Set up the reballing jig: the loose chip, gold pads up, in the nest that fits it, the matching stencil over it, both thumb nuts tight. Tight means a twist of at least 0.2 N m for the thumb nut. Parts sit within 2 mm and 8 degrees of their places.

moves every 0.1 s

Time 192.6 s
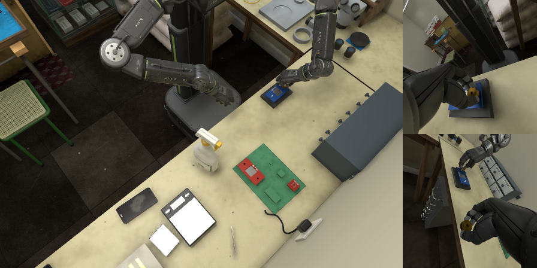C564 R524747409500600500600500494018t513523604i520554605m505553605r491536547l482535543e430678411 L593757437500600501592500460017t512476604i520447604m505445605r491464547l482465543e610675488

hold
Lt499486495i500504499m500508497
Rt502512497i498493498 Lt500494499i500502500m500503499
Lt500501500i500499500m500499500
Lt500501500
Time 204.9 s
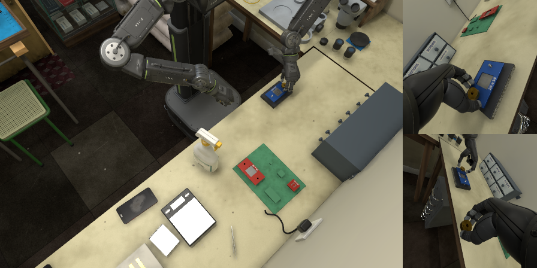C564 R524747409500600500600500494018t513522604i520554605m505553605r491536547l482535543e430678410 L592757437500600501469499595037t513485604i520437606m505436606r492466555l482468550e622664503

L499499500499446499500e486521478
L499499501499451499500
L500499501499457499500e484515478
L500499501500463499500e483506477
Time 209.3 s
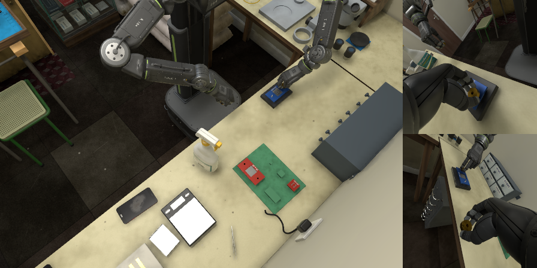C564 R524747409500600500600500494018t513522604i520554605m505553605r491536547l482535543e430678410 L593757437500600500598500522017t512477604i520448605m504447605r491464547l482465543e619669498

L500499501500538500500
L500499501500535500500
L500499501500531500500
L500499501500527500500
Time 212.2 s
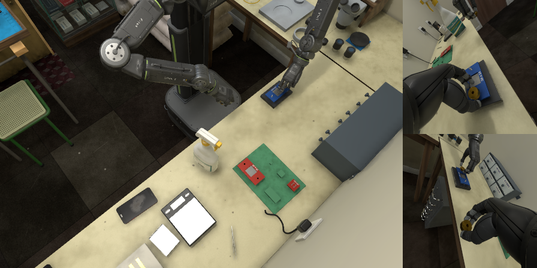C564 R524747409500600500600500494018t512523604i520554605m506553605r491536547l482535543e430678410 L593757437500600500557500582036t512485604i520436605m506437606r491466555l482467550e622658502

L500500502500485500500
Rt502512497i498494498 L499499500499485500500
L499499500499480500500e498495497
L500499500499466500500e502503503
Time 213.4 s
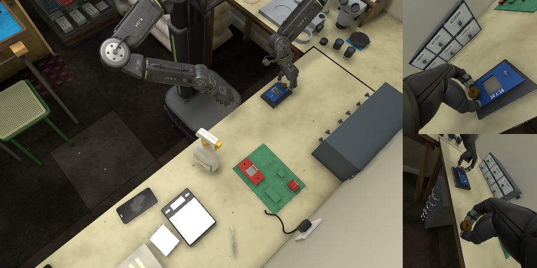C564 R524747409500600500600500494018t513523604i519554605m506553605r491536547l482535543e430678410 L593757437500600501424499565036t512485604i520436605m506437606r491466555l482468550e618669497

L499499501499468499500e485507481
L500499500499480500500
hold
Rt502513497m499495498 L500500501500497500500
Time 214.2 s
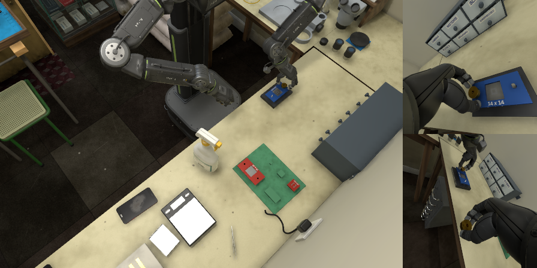C564 R524747409500600500600500494018t514523605i519555605m505553605r491536547l482535543e430678410 L593757437500600500409500540035t512484604i520437605m506437606r491466555l482468550e614671492

L500498500i500505500
L500498500500502500500t500496500i500505500m500506500
L500498501500503500500t500497500i500505500m500506500
L500500501500504500500t500497500i500505500m500506500
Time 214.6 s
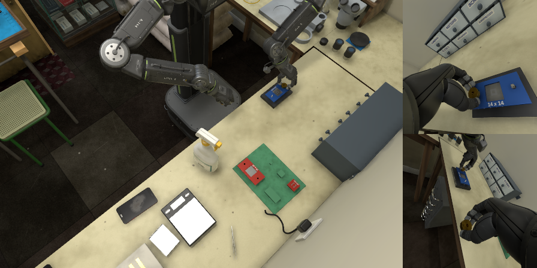C564 R524747409500600500600500494018t514523605i519555605m505553605r491536547l482535543e430678410 L593757437500600501409500542023t513479604i520443605m506445606r491466555l482468550e614669491

L500500501499504500500t500496500i500506500m500501499
L500500501499504500500t500501500i500506500
L500500501500507500500i499504500e501495501
L500500501500512500500t500494499i499503499m500506499
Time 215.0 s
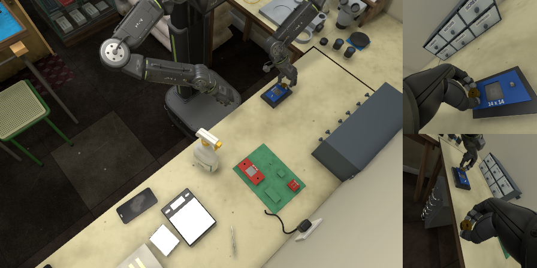C564 R524747409500600500600500494018t514523605i519555605m505553605r491536547l482535543e430678410 L593757436500600500412500547021t513480605i521447606m506445605r491466555l482468550e614669492

L499500502500518500500t501486497i498505498m499508498r500500498l500500498
Rt500512497 L499500502500524500500t502480494i498508496m499510496
L499499502500529500500t501481494m499510496r500500498l501500498e515502521
L500499501500533501500i499510497m500511496r500500498l501500498e520510531
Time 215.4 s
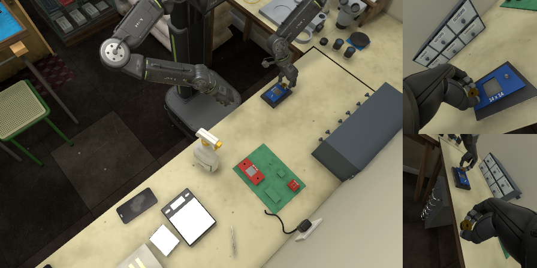C564 R524747409500600500600500494018t513523605i519555605m505553605r491536547l482535543e430678410 L593757436501600501427500569018t514477604i519447605m505447605r491466553l482467548e617667495

L500499501500536501500r500500498e520512534
L500499501499539500500t499483495r500500498l500500498e518508533
L500499502499541500500e515506531
L500499502499543500500t499482494i499508497m500510496r500500498l500500498
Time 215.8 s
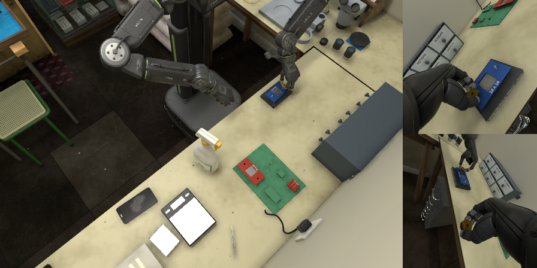C564 R524747409500600500600500494018t513523605i519555605m505553605r491536547l482535543e430678410 L592757437501600501465500594017t513478604i520449605m505447605r491466551l482467546e624670506

L500500502500545501500e507490514
L500500502500547501500
L500500501500545501500m499510496r500499498l500499499
L501499500499534501500
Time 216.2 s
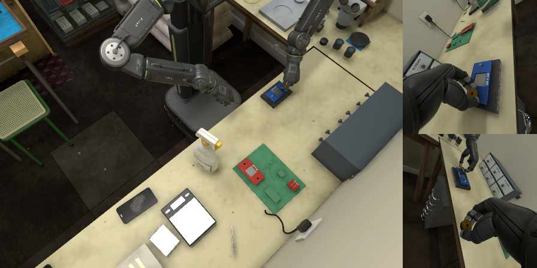C564 R524747409500600500600500494018t513523605i519555605m505553605r491536547l482535543e430678410 L592757437500600501519499598017t512478604i521449605m506447605r491466550l482467545e624663508

L501499500499523500500
L501499500499515500500
L501499500500513500500t501481495i498506498r500499498l500499499
L501498499500512500500e491490486
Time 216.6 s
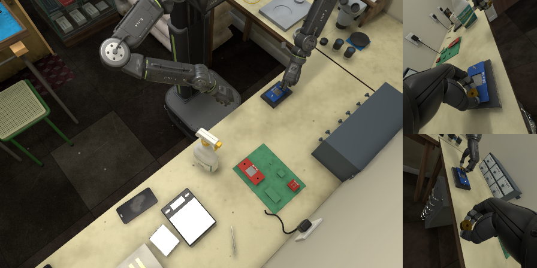C564 R524747409500600500600500494018t513523605i519555605m505553605r491536547l482535543e430678410 L592757437500600500542500591017t513478604i521449605m505447605r492465548l482466544e621657502

L501498500500512500500e495496492
L501499501501512500500
L501499501501518500500
L501499500500529500500e499511497
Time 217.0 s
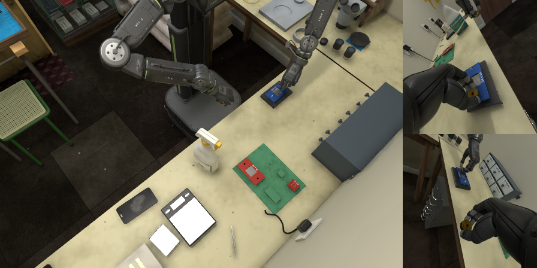C564 R524747409500600500600500494018t513523605i519555605m505553605r491536547l482535543e430678410 L592757437500600500557500582017t514478605i520449605m505448605r492464547l482465543e620656500

Rt499512497i500494499 L500499500500540500500e501521500
Re501502500 L500500500500545500500e501531500
L501500500500546499500t498481494m500508497r500499500l500499500e499536499
L502500500500544499500
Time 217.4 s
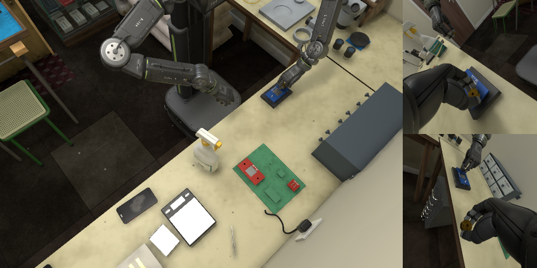C564 R524747409500600500600500494018t512523605i520555605m505553605r491536547l482535543e430678410 L592757437500600500590500544017t514478605i520449605m505448605r492464547l482465543e620664500

L502499500500542500500
L501499500500540500500
L501499500500537500500
Rt502512496m500494497 L501499500500534500500
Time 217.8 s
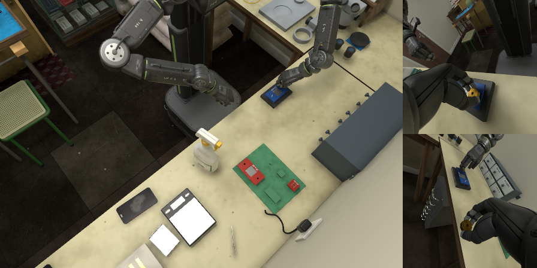C564 R524747409500600500600500494018t512523605i520554605m505553605r491536547l482535543e430678411 L593757437500600500600500496017t513477604i520448605m506447606r492464547l481465543e616671494

L501499500500531500500
L501499500500527500500
L500499500500520500500
L500499500499512500500t499483494m499511495
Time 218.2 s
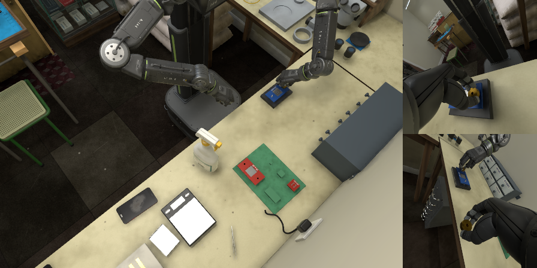C564 R524747409500600500600500494018t513523604i520555605m505553605r491536547l482535543e430678411 L593757437500600501593501464017t513477604i520448605m506446606r492464547l481465543e610674488

hold
hold
hold
L499499500500499499500t499486496i499506498m500509497
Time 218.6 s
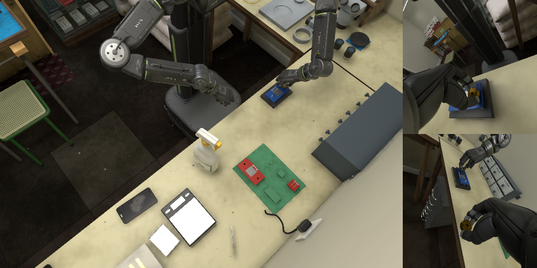C564 R524747409500600500600500494018t513523604i520555605m505553605r491536547l482535543e430678411 L593757437500600500591500459017t513477604i520448605m505446606r492464547l481465543e609674487

L499499500500498499500t499495499i500502499m500503499
Lt500501500i500499500m500499500
L500499500500497500500t500501500i500499500
L500499500500496500500t500501500i500498500m500498500
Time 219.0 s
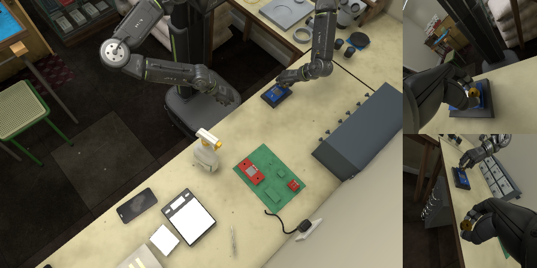C564 R524747409500600500600500494018t513523604i520555605m505553605r491536547l482535543e430678411 L593757437500600501592500461021t513479604i520446605m505444606r492464547l481465543e609674487

L500500500500494500500t500502500i500498500m500498500
L500500501499487500500t500505500i500494500m500494500r500500501l500500501
Rt502512497i498493498m500495498 L500500501499478500500t500508500i500489500m500492499r500502503l500502502
L500499501499468500500t500505500i499491500m500494499r500503504l501503503
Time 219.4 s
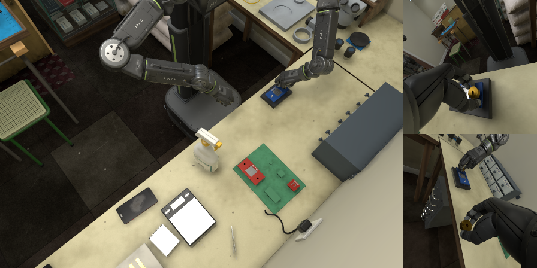C564 R524747409500600500600500494018t513523604i520555605m505553605r491536547l482535543e430678411 L593757437501600500598499479034t513484604i520438605m505438606r492465549l481466544e612673490

L499499501500460500500i499496500r500501504l500501503
L499499501500454500500r500500503l500500502
L498499501499449501500i500501500r500500503l500500501
L499499501499444501500l500500501
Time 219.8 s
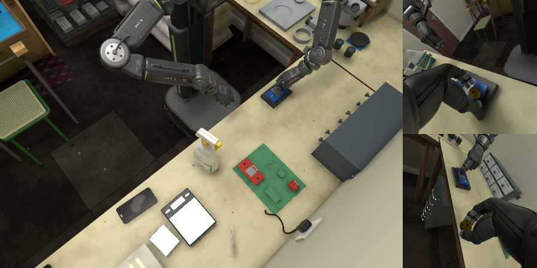C564 R524747409500600500600500494018t514523604i519555605m506553605r491536547l482535543e430678411 L593757436501600501594499534037t513485604i520436605m505436605r492466553l482467547e619669499

L499498502499444501500r500501503l501501503
L499498502499455501500
Rt500512497 L500498502499470500500
L500499501499481500500l500500501
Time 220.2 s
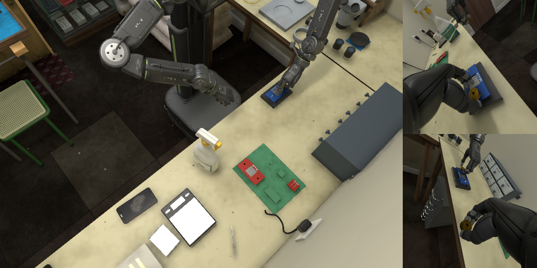C564 R524747409500600500600500494018t514523604i519555605m506553605r491536547l482535543e430678411 L593757437500600500566500575036t513485604i520436605m505436605r492467555l482467550e622661503

L500500501500485500500
L500500501500486500500
L500500502500486500500
L499499501500486500500
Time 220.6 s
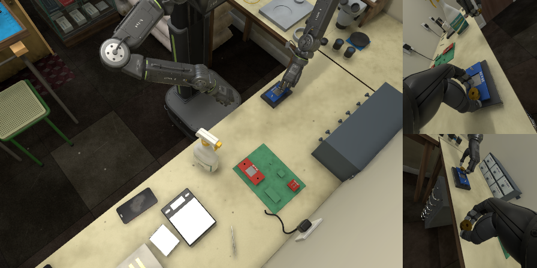C564 R524747409500600500600500494018t513523604i519555605m506553605r491536547l482535543e430678411 L593757437500600500552500586036t513485604i520436605m505436605r492467555l482467550e621657501

L499498500499486500500
L499498500499484500500e498495497
L500499501500471500500
L501500502500454500500e506511508
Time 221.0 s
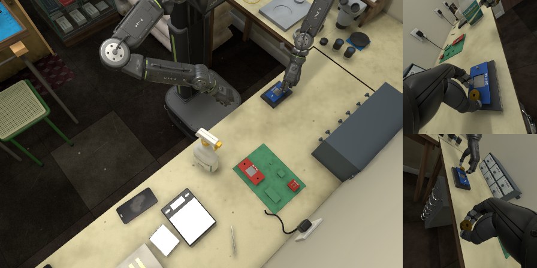C564 R524747409500600500600500494018t513523604i519555605m506553605r491536547l482535543e430678411 L592757436500600499527501596036t513485604i520436605m505436605r492467555l482467550e620654500

L501501503501443500500e507523509
L502501504501439500500
L501501504501441500500e497526493
L501500503500444499500
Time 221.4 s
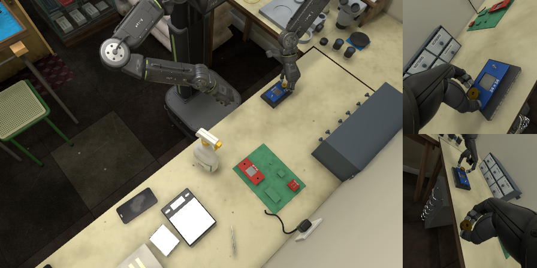C564 R524747409500600500600500494018t513523604i519555605m506553605r491536547l482535543e430678411 L593757437500600500458500591037t513485604i520436605m505436605r492467555l482467550e621663502

L500499501500448499500
L499499501500452499500e485519479
Rt499512497i500493498m500496499 L499499501500458500500
L499500501499464499500e484509480
